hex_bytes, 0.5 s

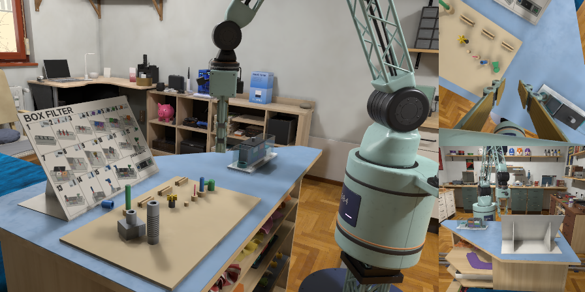R 24 315 1078, 1 100 3, 7 -3 100, 40. Base. Camera 465, 2 29 96, 100 -6 0

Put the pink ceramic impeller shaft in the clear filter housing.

A6A2EC88080280B711C55800800800
